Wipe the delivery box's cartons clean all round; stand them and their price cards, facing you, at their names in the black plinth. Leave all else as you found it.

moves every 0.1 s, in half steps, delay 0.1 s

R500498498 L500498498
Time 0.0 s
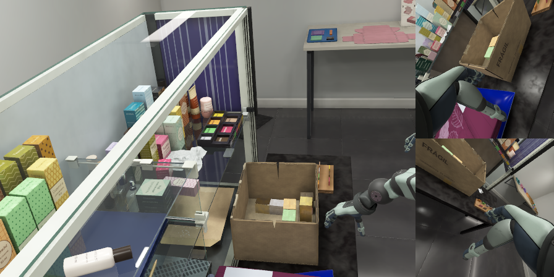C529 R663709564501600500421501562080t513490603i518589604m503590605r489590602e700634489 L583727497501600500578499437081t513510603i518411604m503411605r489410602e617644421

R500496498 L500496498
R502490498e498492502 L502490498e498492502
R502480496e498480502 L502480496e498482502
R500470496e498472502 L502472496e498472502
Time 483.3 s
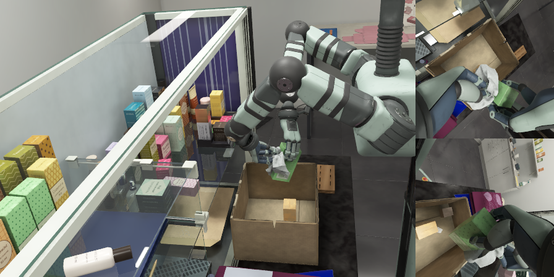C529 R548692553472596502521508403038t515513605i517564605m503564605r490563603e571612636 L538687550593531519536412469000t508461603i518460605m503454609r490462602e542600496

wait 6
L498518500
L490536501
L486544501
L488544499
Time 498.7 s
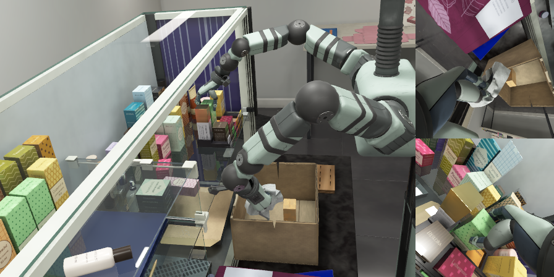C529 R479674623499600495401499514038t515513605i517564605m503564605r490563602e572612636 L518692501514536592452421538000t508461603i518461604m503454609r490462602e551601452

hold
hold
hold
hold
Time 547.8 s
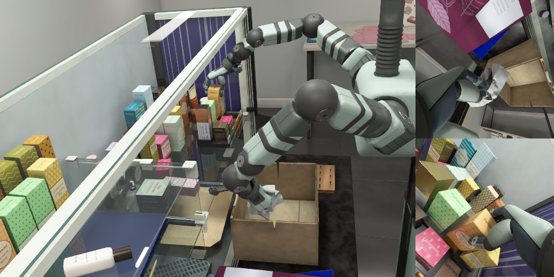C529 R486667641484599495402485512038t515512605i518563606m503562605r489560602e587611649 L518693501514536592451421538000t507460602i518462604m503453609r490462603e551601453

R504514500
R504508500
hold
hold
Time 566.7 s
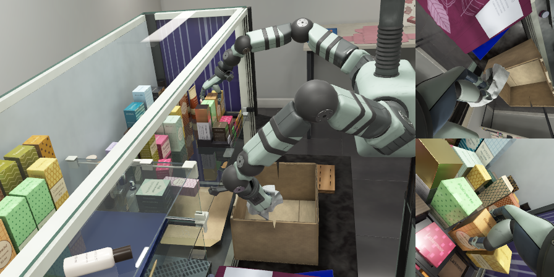C529 R483675641501600499401501512038t516512605i518563606m503562605r489560602e576612640 L518693501514535592451421538000t507460602i518462604m503453609r490462603e551601453

hold
R502500498
R500498496
R498498496
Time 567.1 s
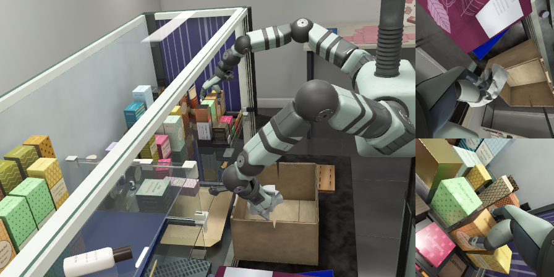C529 R483675640501600499401501512038t516512605i518563606m503562605r489560602e576612640 L518693501514536592451421538000t507460602i518462604m503453609r490462603e551601453

R498496498
R500496500
hold
R504498500
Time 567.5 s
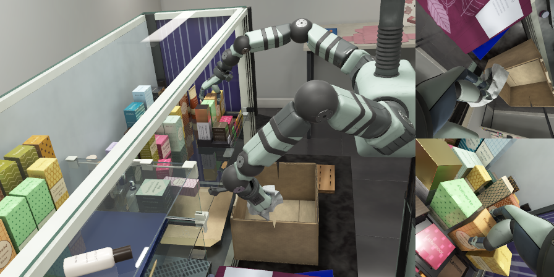C529 R482675640502600499401502512038t516512605i518563606m503562605r489560602e575612639 L518693501514535592451421538000t507460602i518462604m503453609r490462603e551601453

hold
R504500500
hold
R502502498
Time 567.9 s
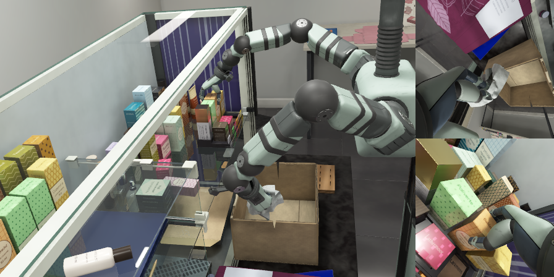C529 R483675640501600499401501512038t516512605i518563606m503562605r489560602e575612640 L518693501514536592451421538000t507460602i518462604m503453609r490462603e551601453

R504502500
R504502500
R502502500
R500498500
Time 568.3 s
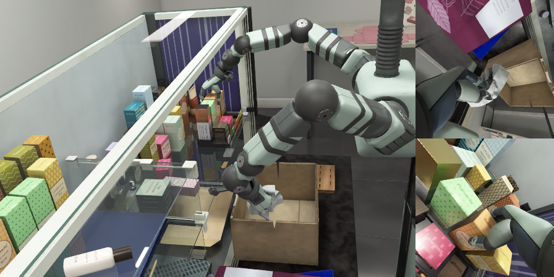C529 R483676641501600499401501512038t516512605i518563606m503561605r489560602e575612640 L518693501514535592451421538000t507460602i518462604m503453609r490462603e551601453

R502498500
hold
R504500500
R504502500
hold
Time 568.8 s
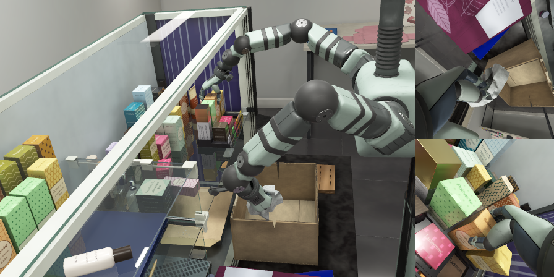C529 R483676641501600499401501512038t516512605i518563606m503561605r489560602e575612640 L518693501514535592451421538000t507460602i518462604m503453609r490462603e551601453

R500500500
R502498502t500535489m501490497
R504500502
hold
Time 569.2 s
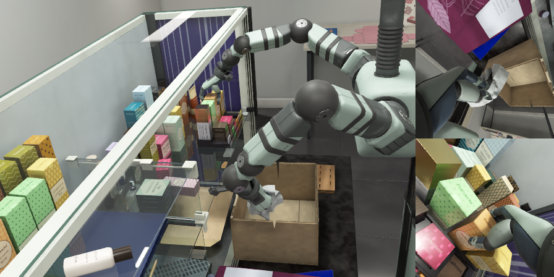C529 R483676641501600498401501512038t516512605i518563606m503562605r489560602e575612640 L518693501514535592451421538000t507460602i518462604m503453609r490462603e551601453

R504502502
hold
R502502502
R502500504
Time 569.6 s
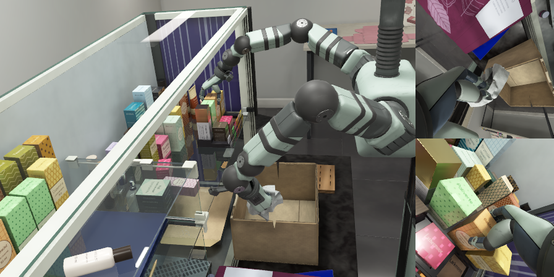C529 R483676641501600498401501512038t516512605i518563606m503562605r489560602e575612640 L518693501514535592451421538000t507460602i518462604m503453609r490462603e551601453

hold
hold
hold
hold
hold
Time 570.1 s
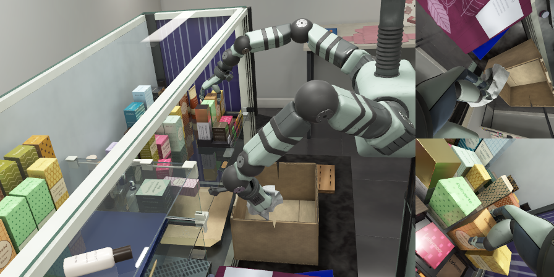C529 R483675641501600498401501512038t516512605i518563606m503562605r489560602e575612640 L518693501514535592451421538000t507460602i518462604m503453609r490462603e551601453

hold
R504498506
hold
R502498504
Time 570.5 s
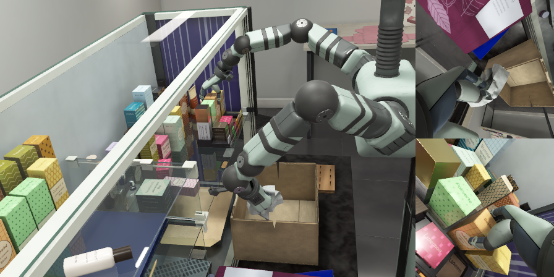C529 R483675642501600498401501512038t516512605i518563606m503562605r489560602e576612640 L518693501514535592451421538000t507460602i518462604m503453609r490462603e551601453

R504496504
R504496502
R506494498
R508494495
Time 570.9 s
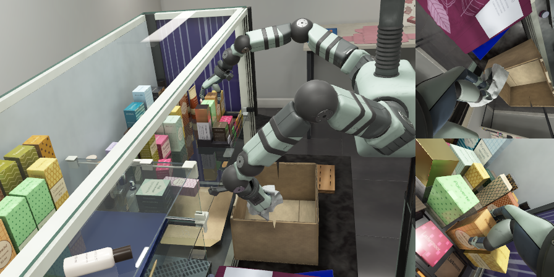C529 R483675642501600498401501512038t516512605i518563606m503562606r489560602e576612640 L518693501514535592451421538000t507460602i518462604m503453609r490462603e551601453

hold
R504498500
R502500500
R502502500
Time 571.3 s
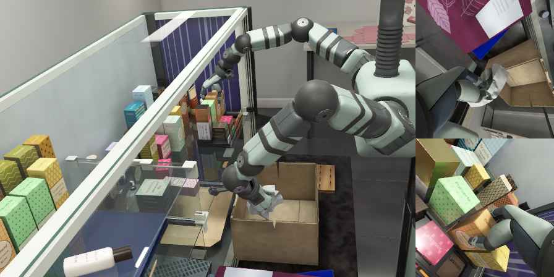C529 R484675642501600498401501512038t516512605i518563606m503562606r489560602e576611641 L518693501514535592451421538000t507460602i518462604m503453609r490462603e551601453

R504502500
R504502500
R504502500
hold
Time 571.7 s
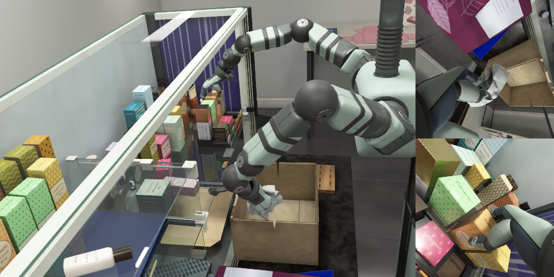C529 R483675642501600498401501512038t516512605i518563606m503562606r489560602e576612641 L518693501514535592451421538000t507460602i518462604m503453609r490462603e551601453

R502502502
hold
R506498504
R508500501
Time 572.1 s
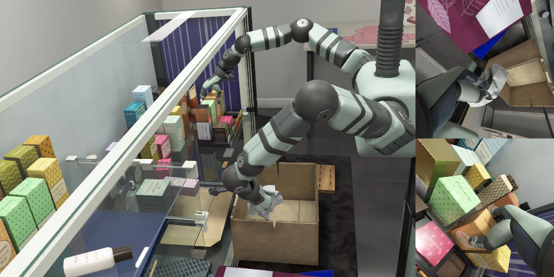C529 R483675642501600498401501512038t516512605i518563606m503562606r489560602e576612641 L518693501514535592451421538000t507460602i518462604m503453609r490462603e551601453

R506498500
R506496500
R504498502
hold
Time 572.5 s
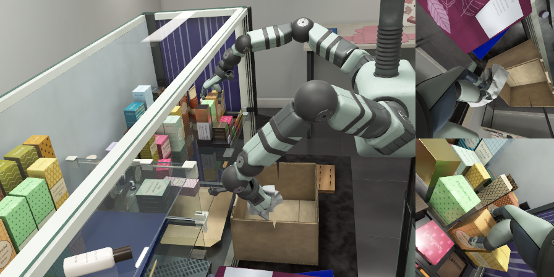C529 R484675642501600499401501512038t516512605i518563606m503562606r489560602e577611641 L518693501514535592451421538000t507460602i518462604m503453609r490462603e551601453

R504500500
R504502500
R504502500
R504502500
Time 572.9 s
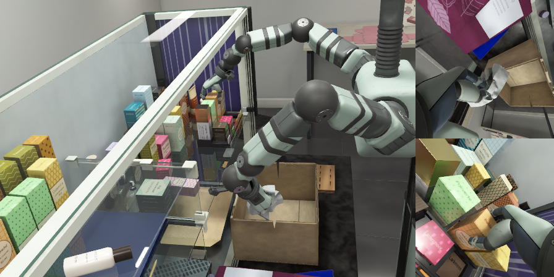C529 R484675642501600498401501512038t516512605i518563606m503562606r489560602e577612641 L518693501514535592451421538000t507460602i518462604m503453609r490462603e551601453

hold
hold
hold
R504498500500500500500
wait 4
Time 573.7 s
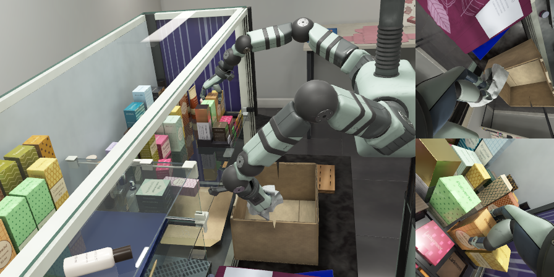C529 R484675642501600499401501512038t516512605i518563606m503562606r489560602e577611641 L518693501514535592451421538000t507460602i518462604m503453609r490462603e551601453

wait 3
Rt499534491i499480495
Rt499517498i500490499m500495499r500498500
Rt501500500i501500500m500500501r500501500
Rt500499500i500501500m500501500
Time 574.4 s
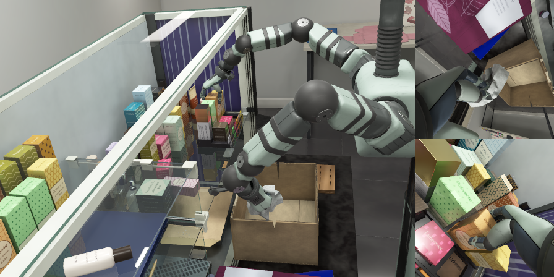C529 R484675642501600499401501512040t516510605i518563606m503562606r489561602e577611641 L518693501514535592451421538000t507460602i518462604m503453609r490462603e551601453

Rr500501500
Rt499500499i500500499m500501499r500501500
Rt500500499i500501500m500501500r500502500
Rt499496500i500505500m500505500r500506500
Rt498495500i499509500m500508500r500509500
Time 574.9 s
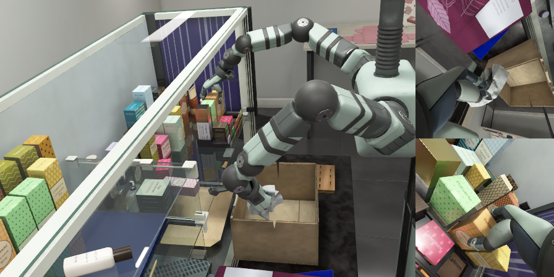C529 R484675642501600499401501512044t516509604i518566606m503565606r489563602e577611641 L518693501514535592451421538000t507460602i518462604m503453609r490462603e551601453

Rt497494500i499510499m500510499r500511500
Rt498494500i500510500m500510500r500511500
Rt498494500i500507500m500508500r500509500
hold
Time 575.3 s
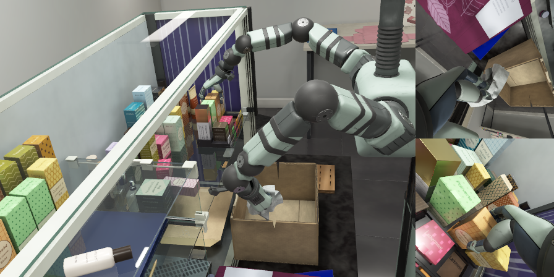C529 R484675642501600499401501512063t514502605i518578605m503576606r489576603e577611641 L518693501514535592451421538000t507460602i518462604m503453609r490462603e551601453

hold
hold
R502496500500500502500
R504490500500500504500
R506480500501500508500
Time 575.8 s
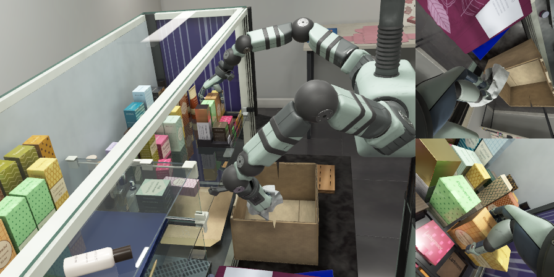C529 R484675642500600499401500512069t513498604i518580605m503579606r489580603e577611641 L518693501514535592451421538000t507460602i518462604m503453609r490462603e551601453

R506466500501500514500
R514460499501500518500
R528462496501500520500
R549470490501500518500
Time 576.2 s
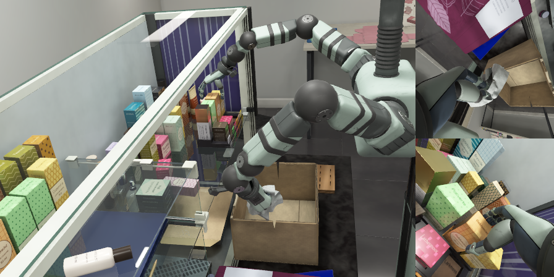C529 R485668642489599500401489512069t513498604i518580605m503579606r489580603e586609647 L518693501514535592451421538000t507460602i518462604m503453609r490462603e551601453

R569482485501500514500
R583496480
R591506479
R595514479e567526535
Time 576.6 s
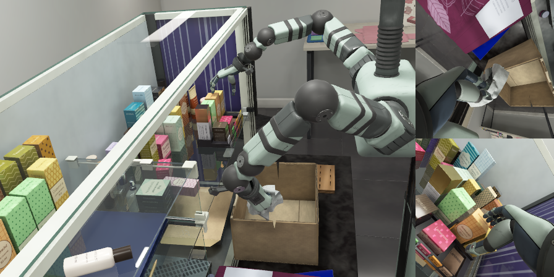C529 R501665638480598501403480512069t513498604i518580605m503579606r489580603e602610655 L518693501514535592451421538000t507460602i518462604m503453609r490462603e551601453

R597516477
R592518473
R586522470
R573524459
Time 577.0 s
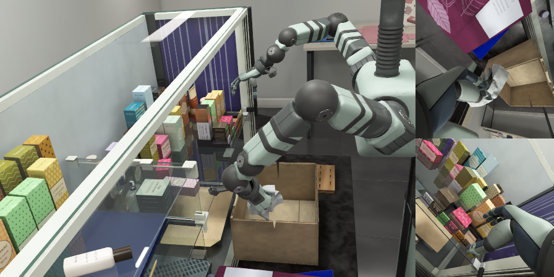C529 R521669633480598501403480512069t513498604i518580605m503579606r489580603e616618662 L518693501514536592451421538000t507460602i518462604m503453609r490462603e550601453

R556526444
R525528434
R491530430
R472532424500500500500
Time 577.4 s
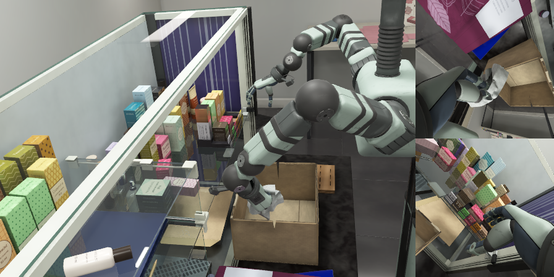C529 R530675620481598501403481512069t513498604i518580605m503579606r489580603e610613659 L518693501514536592451421538000t507460602i518462604m503453609r490462603e550601453

R472536414e389450438
R479536411e388462428
R490532417e400470423
R497524434e423480431
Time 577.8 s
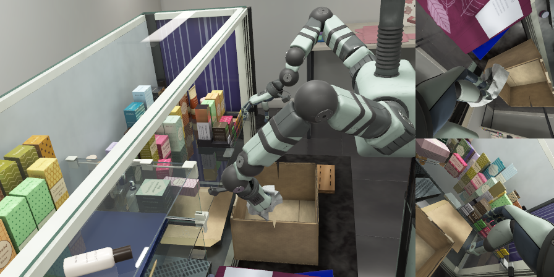C529 R523683602481598501403481512069t513498604i518580605m503579606r489580603e587603644 L518693501514536592451421538000t507460602i518462604m503453609r490462603e550601453

R503516454e448492450
R502508476
R504502494
hold
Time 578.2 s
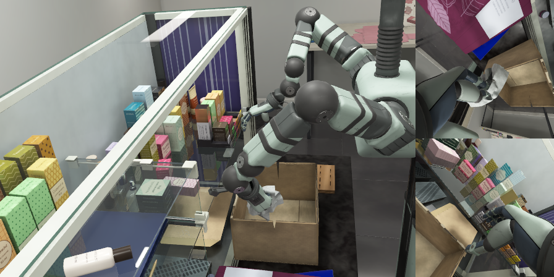C529 R523687593480598501403480512069t513498604i518580605m503579606r489580603e580601636 L518693501514535592451421538000t507460602i518462604m503453609r490462603e551601453

hold
hold
hold
hold
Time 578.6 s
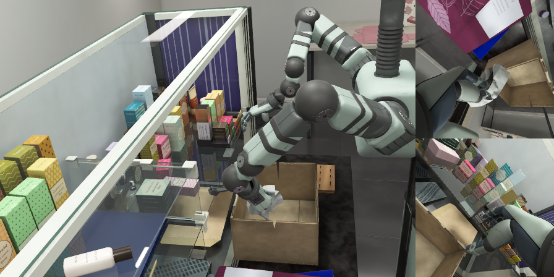C529 R523687593480598501403480512069t513498604i518580605m503579606r489580603e580601637 L518693501514535592451421538000t507460602i518462604m503453609r490462603e551601453

hold
hold
hold
Rt503502500i500502499m500501500
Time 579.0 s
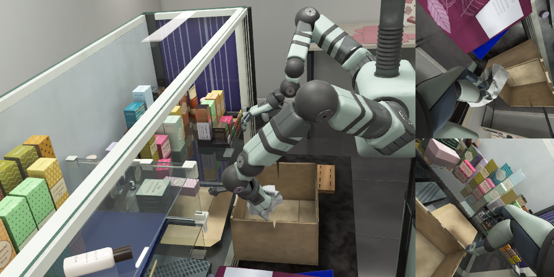C529 R523687593480598501403480512069t513498604i518580605m503579606r489580603e580601637 L518693501514535592451421538000t507460602i518462604m503453609r490462603e551601453

Rt524516500i501508498m500508500r500503499
Rt544538491i503525490m500522498r500510498
Rt545559475i504532483m500539488r498528491
Rt519568462i504530479m500535485r497534485
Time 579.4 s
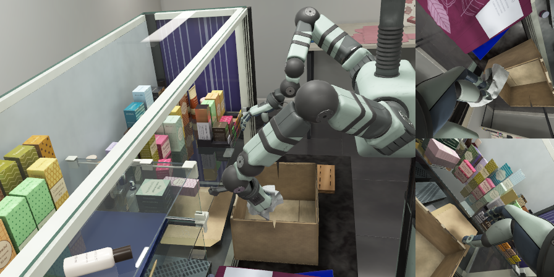C529 R523687593480598501403480512062t546520602i519597600m503594605r489586601e580601637 L518693501514535592451421538000t507460602i518462604m503453609r490462603e551601453

Rt494555465m501526483r497528483
hold
Rt488514491i500499500m500502498r499502498
Rt493502502i501494506m500481513r500492507
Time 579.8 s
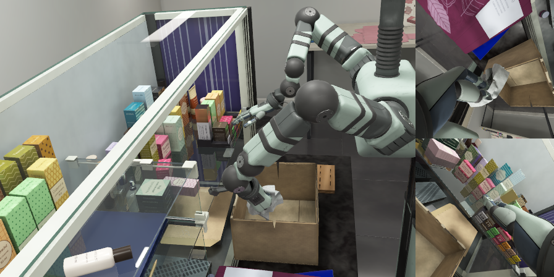C529 R523687593480598501403480512027t553583564i522620582m504627588r486619584e580601637 L518693501514535592451421538000t507460602i518462604m503453609r490462603e551601453

Rt493493510i501486513m500435515r502457518
Rt488486514i502482514m501412482r505422497
Rt481483512i501480513m501431452r505425463
Ri501487507r503457450
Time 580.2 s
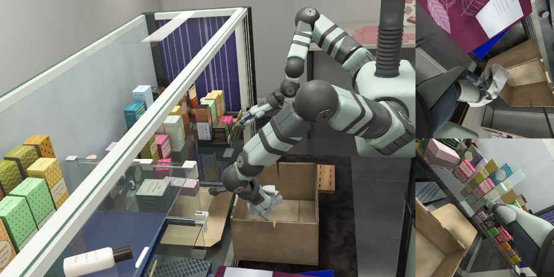C529 R523687593480598501403480512000t541576575i524604596m504547592r490556597e580601637 L518693501514535592451421538000t507460602i518462604m503453609r490462603e551601453

Rt491493504i500492504r501489464
Rt497497501m500500493
Rt499498501r500500495
Rt500498500
